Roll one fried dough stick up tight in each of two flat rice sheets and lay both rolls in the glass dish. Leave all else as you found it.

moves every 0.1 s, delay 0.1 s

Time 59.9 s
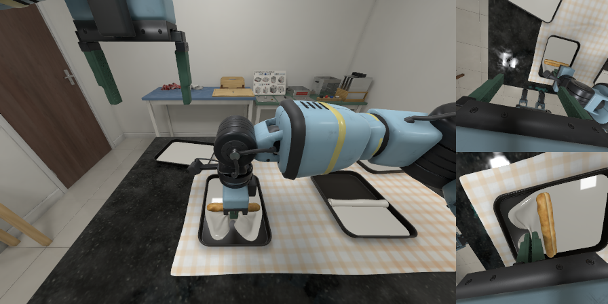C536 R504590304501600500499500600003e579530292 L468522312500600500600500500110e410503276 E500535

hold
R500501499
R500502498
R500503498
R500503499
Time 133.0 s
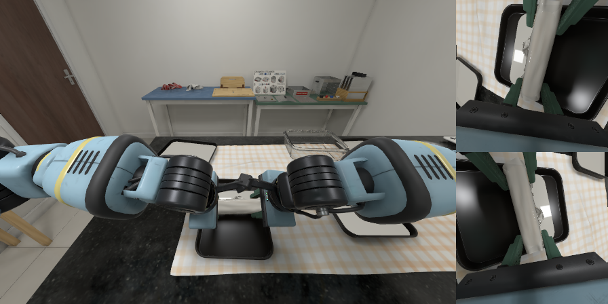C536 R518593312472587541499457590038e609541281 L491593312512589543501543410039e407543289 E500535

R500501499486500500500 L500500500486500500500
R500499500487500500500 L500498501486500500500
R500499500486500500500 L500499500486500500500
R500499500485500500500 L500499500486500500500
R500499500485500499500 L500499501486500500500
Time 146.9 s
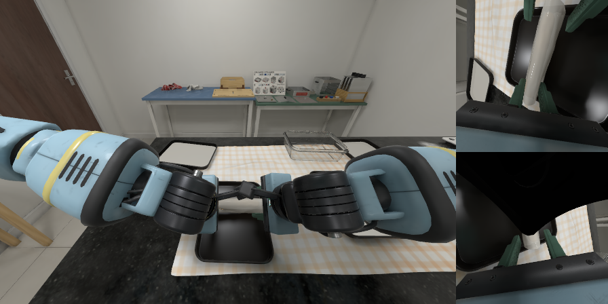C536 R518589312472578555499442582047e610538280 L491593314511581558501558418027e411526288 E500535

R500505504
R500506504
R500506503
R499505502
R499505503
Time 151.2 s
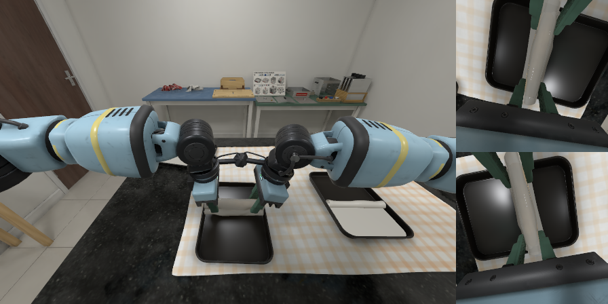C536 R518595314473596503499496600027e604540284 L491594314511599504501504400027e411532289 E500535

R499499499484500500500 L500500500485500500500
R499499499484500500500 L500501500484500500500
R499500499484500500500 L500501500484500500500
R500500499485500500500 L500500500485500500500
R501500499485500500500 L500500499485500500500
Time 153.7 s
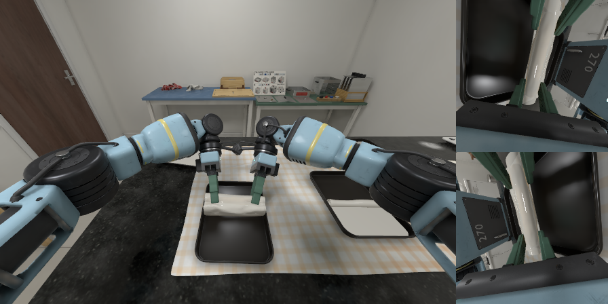C536 R518591314474566430500573569027e581552294 L491591314512569428500428431027e435550295 E500535

R499494502506500500500 L500494502506499500500
R500493503507500500500 L500494502506499500500
R500494502507500500500 L499494502507500500500
R500494502507500501500e507488498 L500494503508500500500
R500493503508500501500 L500494504508500500500
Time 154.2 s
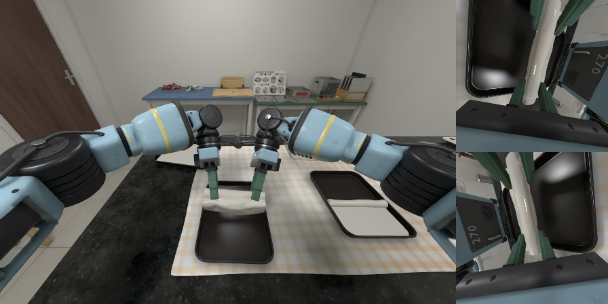C536 R517587315474574438499564577026e584548293 L491587315512577438501437422027e431544295 E500535

R500493504509500500500 L500493504509500500500
R500494504509500500500 L500494504510500500500
R500495505510500500497 L499495505511500500500
R501495506512500500496 L499494505511500500500
R501495506513500500509 L500494506512500500500e492485497
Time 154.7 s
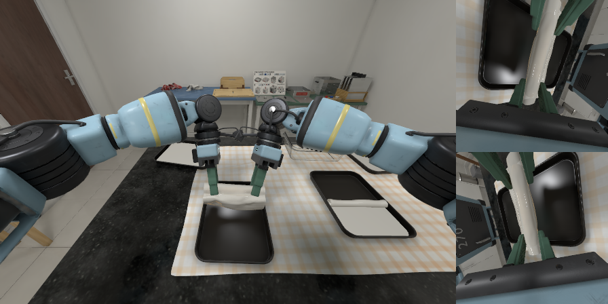C536 R517584317474584453499549587025e588542291 L491584317512587453501452412027e426539294 E500535

R501495507513500500500 L500494508513500501500
R500495508514500500500 L500495509514500500500
R500496509514500500500 L500496509515500500500
R500494509515500501500 L500494510515500500500
R500494510515500501500 L500494510515500500500
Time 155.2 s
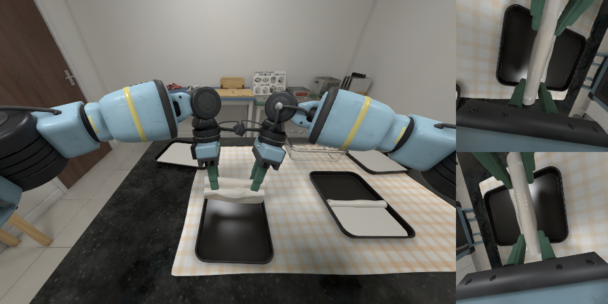C536 R517583322473593476499525597026e593537289 L491582322511597477501477403026e421533292 E500535

R500496510515500500500 L501495510516500500500
R500497510515499500500 L500496510516500500500e492487495
R500497510515499500500 L500497510515500500500
R500497509515500500500 L500498510514500500500
R500497509514500500500 L499498509514500500500
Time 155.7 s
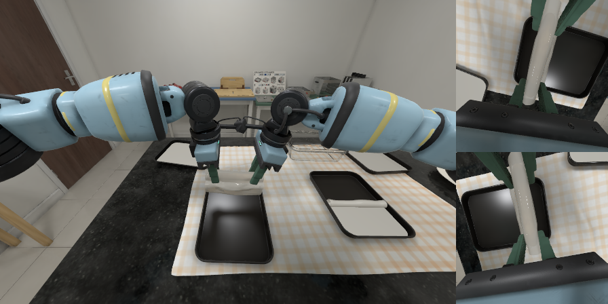C536 R517580327473596504498496600026e598534287 L491580327511599505500505400026e417526290 E500535

R499498509513500501500 L499498508514500500500
R499499509513500501500 L499498508514500500500
R500499508513500500500 L500498508513500500500
R500499508513500500500 L500498508512500500500e496492496
R500498508512500500500 L499498508512500500500
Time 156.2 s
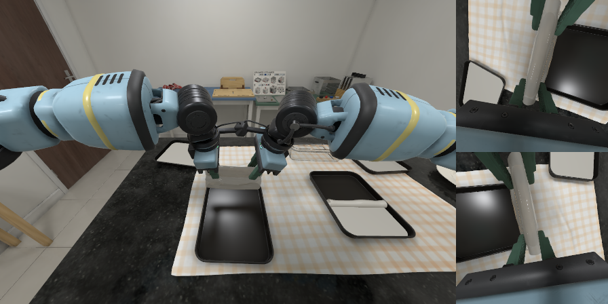C536 R517579332472592528499471596026e602532284 L491579332511595530500530405026e413524288 E500535

R500498507512500500500 L499498507512500500500
R500499507511500500500 L500499507511500500500
R500499507511500500500e504497497 L500499508511500500500
R500500507510500500500 L500499508511500500500
R500499506510500500500 L499499507510500500500
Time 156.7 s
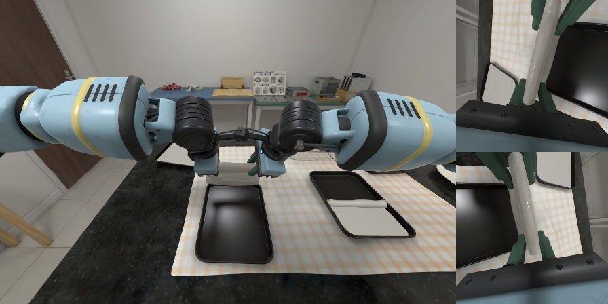C536 R517578336472584547499451587026e604532283 L491578336511586550500550414026e412521286 E500535

R500500506510500500500 L499500506510500500500
R500500506510500500500 L500499505510499500500
R501500505509500500500 L500499504509499500500
R501500503 L500499503506500500500
L500500501
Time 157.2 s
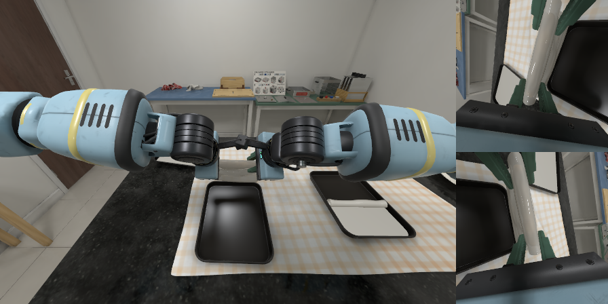C536 R517578339472574561499436577026e606533282 L491578339510576564500565424027e411521286 E500535

hold
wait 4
R500502498 L500502499
R500504497 L500505498
R500506497 L500506497e501498500
R500505497 L500505497
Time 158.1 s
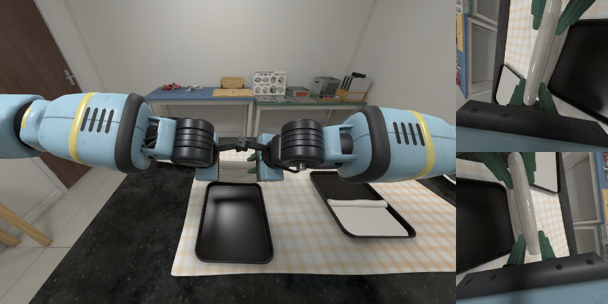C536 R517579338472574561499436577026e606533282 L491579339510576565500565424027e411522286 E500535

R500505496 L500504497
R500507495 L500506496
R500506496 L500506497
R500506496501500500500 L500506497
R501506495 L500505496
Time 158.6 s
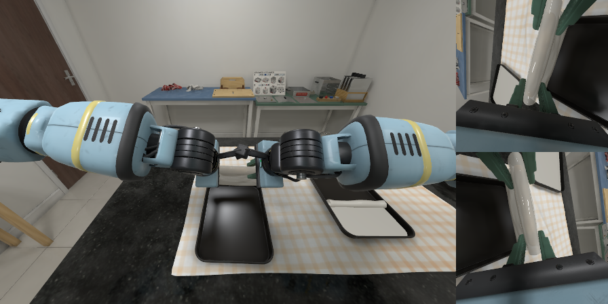C536 R517583337472574561499436577026e606535282 L491582337510576565500565424027e411523287 E500535

R501506495501499500500 L500505495501500500500
R501506495502500500500 L500505495502500500500
R500507494502500500500 L500506494503500500500
R500507494502500499500 L500506493503500500500
R500506494503500499500 L500505493503500500500
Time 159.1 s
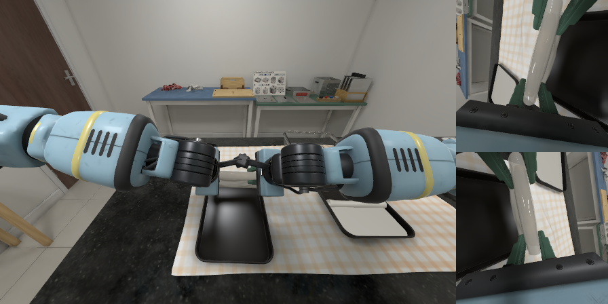C536 R517586334471572563499434575026e607538282 L491585334511574567500567426027e411524287 E500535

R500506493503500500500 L500505493503500500500
R500506493503500500500 L501505492503500500500
R500506493503500500500 L501505492503499500500
R500505493503499500500 L500505493503499500500
R500505493503499500500 L500505493503500500500
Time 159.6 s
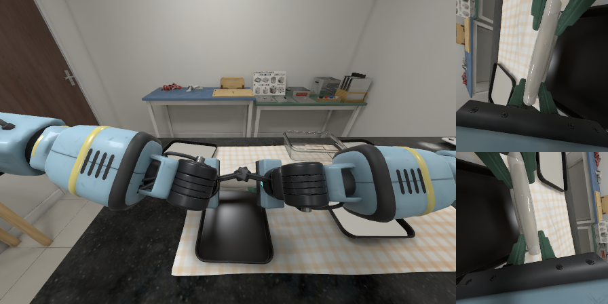C536 R517590330472568567499430571026e608541282 L491588330510570571500571430027e412526288 E500535

R500506494503500500500e498501501 L500505492503500500500
R500505494 L500505493503500500500e503501501
R500504493502500499500 L500504494503500500500
R500503494503500500500 L500502495503500500500
R499506493503500500500 L500506494502500500500
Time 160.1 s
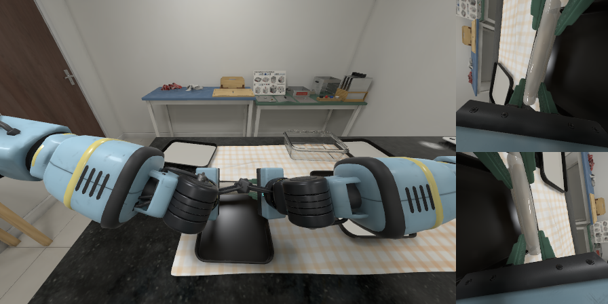C536 R517591327472565571499426567026e608541282 L491590326510566575500575434026e413526289 E500535

R500504494 L500504494502500500500
R500504494502500500500 L500503494502500500500
R500504494502500500500 L500502495502500500500
R501503494502500500500 L500502495502500500500
R500503494502500500500 L500503494502500500500
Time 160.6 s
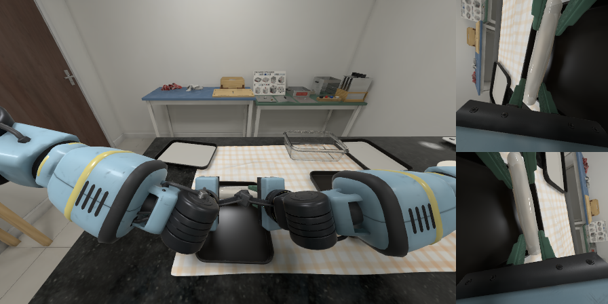C536 R517594324471561574500423564026e608544282 L491592323510563577500578437026e414528289 E500535

R500504495502500499500 L499503495502500500500
L499502497
L500502498500500500500
hold
hold
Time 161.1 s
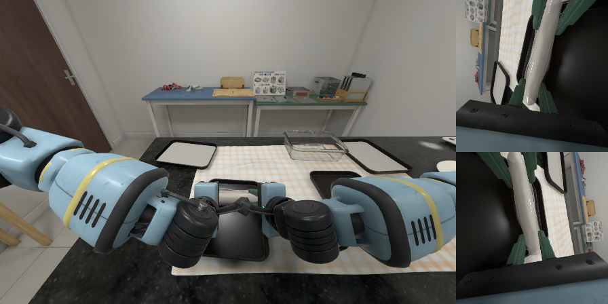C536 R517595322472559575499421562026e608546282 L491593321510561579500579439026e415529290 E500535

R500499500 L500499501
R500497500
R500496501
R500497501 L500499500
R500498500
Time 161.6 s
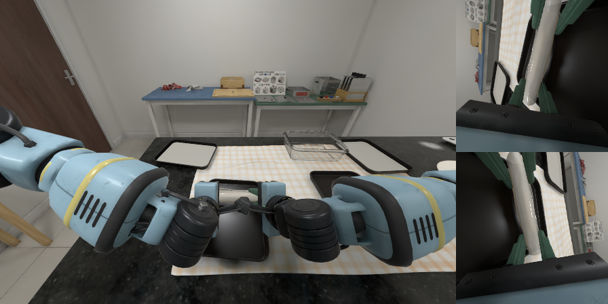C536 R517594322472560575499421562026e608545282 L491593321510561579500579439026e415529290 E500535

hold
R500499500
hold
L500500500500500500522
hold
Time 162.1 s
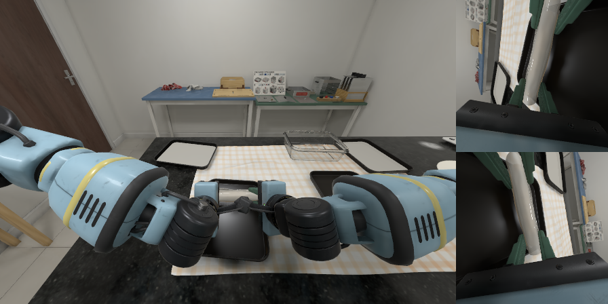C536 R517593322472560575499421562026e608545282 L491593321510561579500579439028e415529290 E500535

hold
hold
hold
L500499498
L500498496
L500498496500500499500
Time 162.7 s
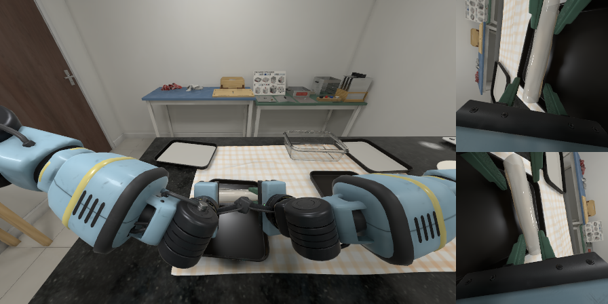C536 R517593322472560575499421562026e608545282 L491593321510561579500579439048e415529290 E500535

L500498496499501498500
L500497496495501499500
L500496497491500500500
L500496498489499500500e495490496
L500496498488500500500
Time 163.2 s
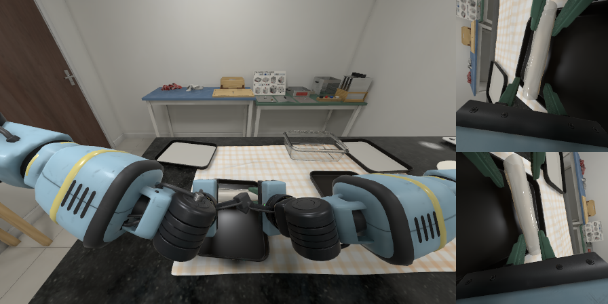C536 R517593322472560575499421562026e608545282 L491591319511568573501573432048e413528289 E500535

L500495498488500500500
L500496499487500500500
L500496501486500500500
L500497502485500500500
L500499502485500500500
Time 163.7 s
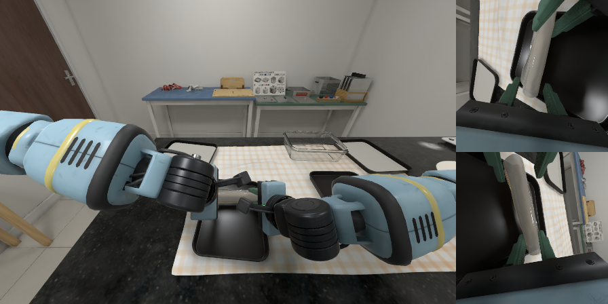C536 R517594322472560575499421562026e608545282 L491590319511583554501554416048e410525287 E500535

L500499502484500500500
L500499502483500500500
L501499502482500500500
L501500502482500500500e505504503
L500499503482500500500
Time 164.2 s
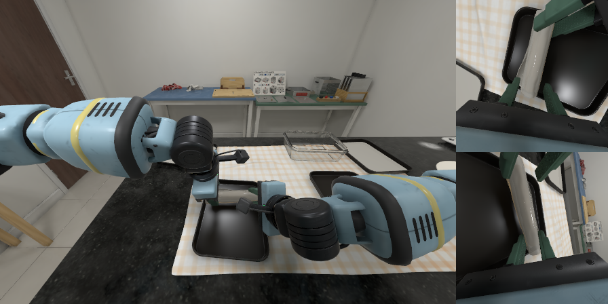C536 R517594322472560575499421562026e608545282 L491589320511596525501525403048e410527288 E500535

L500499503482500499500
L499500503482500499500
L499500503482500500500
L500500503483500500500
L501500503483500500500
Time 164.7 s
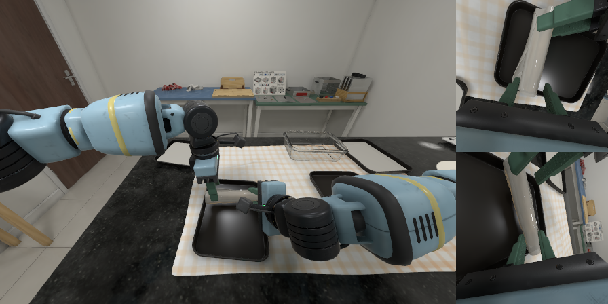C536 R517594322472560575499421562026e608545282 L491588321512599491501491400048e415531290 E500535

L501501503484500500500
L500502503485500500500
L499502503485500500500e518507504
L500502502486500500500
L500502502487500500500
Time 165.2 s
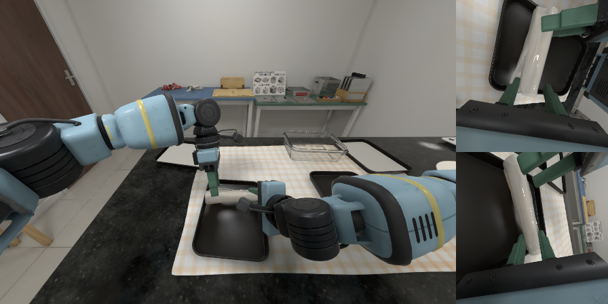C536 R517594322472560575499421562026e608545282 L491589323513592462501462408048e424538294 E500535

L500502501488500500500
L500501501488500501500
L500501501489500501500
L500501501490500500500
L499500501494500500500
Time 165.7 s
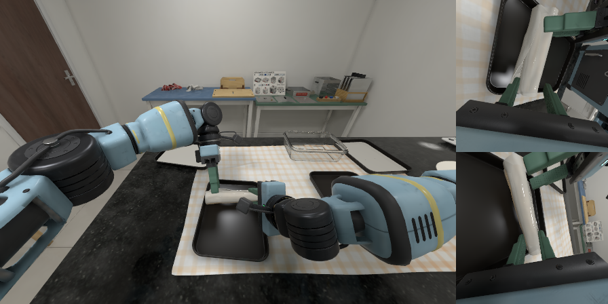C536 R517594322472560575499421562026e608545282 L491590323512581443501442419048e435543295 E500535

hold
hold
L500500500500500500500
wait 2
L500503499
L500505497
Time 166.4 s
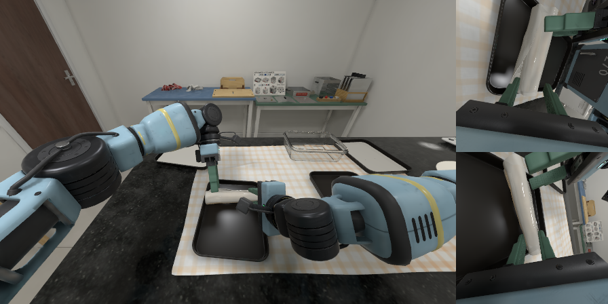C536 R517594322472560575499421562026e608545282 L491590324513579439501439421048e438545295 E500535

L500506497
L500506497
L500505497
L500505497500499500500
L500505497
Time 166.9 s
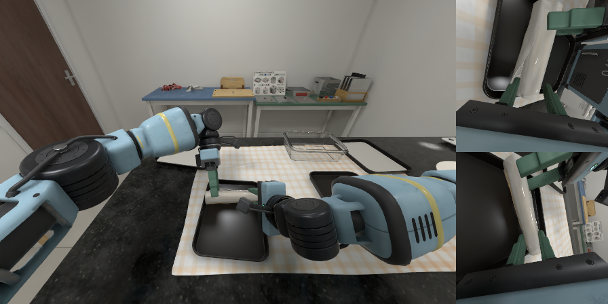C536 R517594322472560575499421562026e608545282 L491593322513579440501439421048e436546295 E500535

L500505496
hold
hold
hold
L500500500500500500497
L500500500500500500496
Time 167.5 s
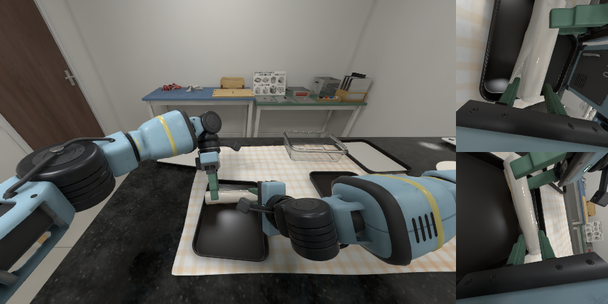C536 R517594322472560575499421562026e608545282 L491595321513579440501439421048e434547295 E500535

hold
L500500500499500500497
hold
L500500500500500500497
hold
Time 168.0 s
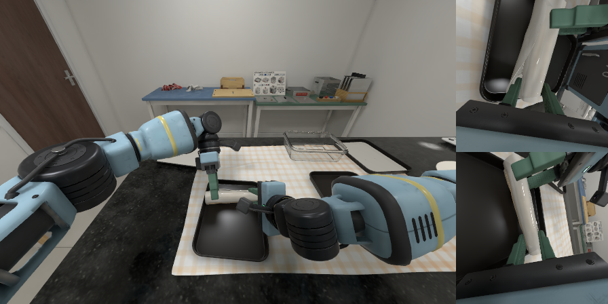C536 R517594322472560575499421562026e608545282 L491595321513578439501438421041e434548295 E500535

L500500500500500500497
hold
hold
R500500500500500500522 L500500500500500500496
L500500499500500500509
hold
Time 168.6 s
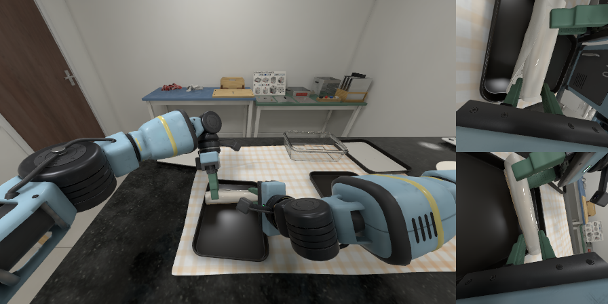C536 R517594322472560575499421562033e608545282 L491595321513578439501438421038e434548295 E500535

hold
R500499499 L500499500
R500498497
R500497496500500501500 L501498500
R500497496 L500498499
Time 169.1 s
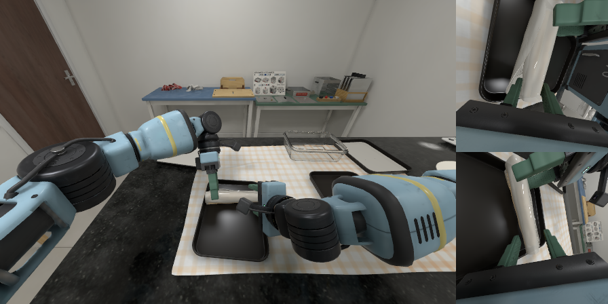C536 R517593321472560575499421562048e608545282 L491594321513578439501438421039e434548295 E500535

R500496496498500500500 L500499499
R500495497493500500500
R500496497490500500500
R500497497488500500500
R500497498488500500500
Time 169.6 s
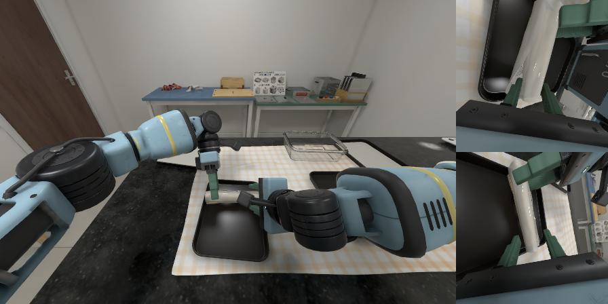C536 R517592319471567568499429570048e609542282 L491594320513578439501438421039e434547295 E500535

R499496499487500500500
R500496499486500500500
R500497500486499500500
R500498501485500500500
R500499502484500500500
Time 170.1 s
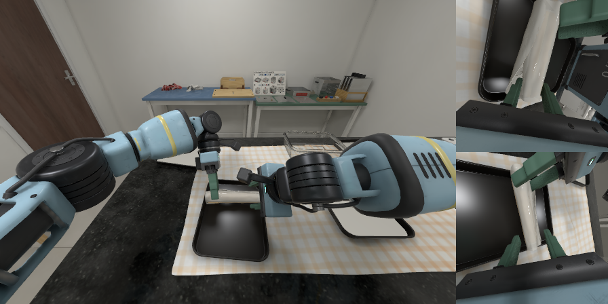C536 R517590319471582549499449586048e609537281 L491594320513578439501438421039e434547295 E500535

R500500502483500499500
R500500503483500499500
R500499503483500500500e491497505 Le499500500
R501500503482500500500
R500499503482500500500
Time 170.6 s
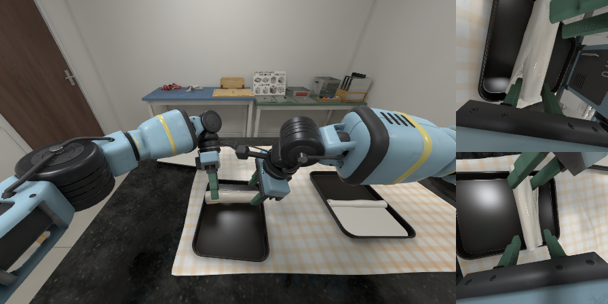C536 R518589320472594520499478598048e606535283 L491594320513578439501438421039e434547295 E500535

R500499503482500500500
R500500503482500500500
R500501503482500500500
R500500503483500500500
R500500503483500499500
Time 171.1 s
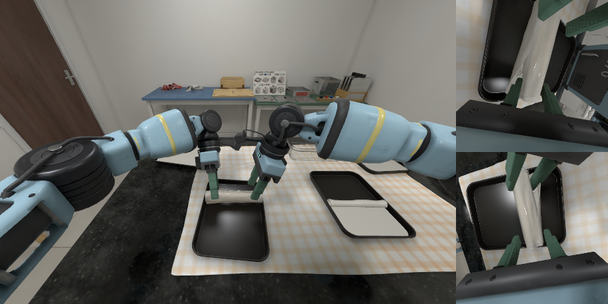C536 R517588322472595487499513599048e598538287 L491593320513578439501438421039e434547295 E500535

R500500502484500499500
R499501502485500500500
R499501502486500500500
R500501501486500500500
R500501500487500500500
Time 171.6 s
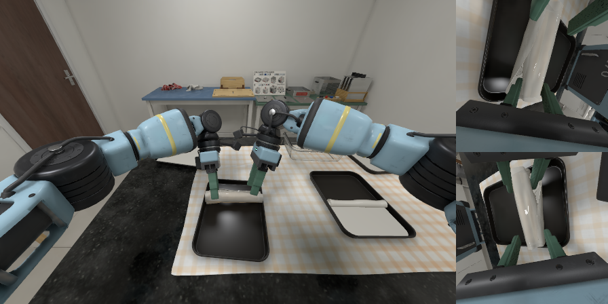C536 R517588323473588460499541591048e589542291 L491593320513578439501438421039e434547295 E500535

R500501501488500500500
R500502501489500499500
R500501501489500499500
R500501501491500500500
hold
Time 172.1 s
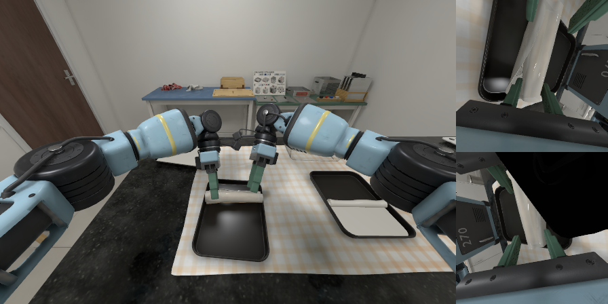C536 R517589323473577442499560580048e579547294 L491593320513578439501438421039e434547295 E500535

hold
hold
R500500500504500500503
R501500500508500500500
R501499499510500500497e516489496
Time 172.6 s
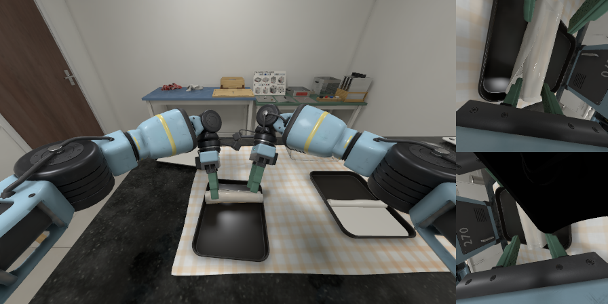C536 R517589323473578443499559581051e578547294 L491593320513578439501438421039e434547295 E500535

R500500499510500500500
R500500499510500500500
R501501498510500500500
R500500498510500500500
R500500498510500500500
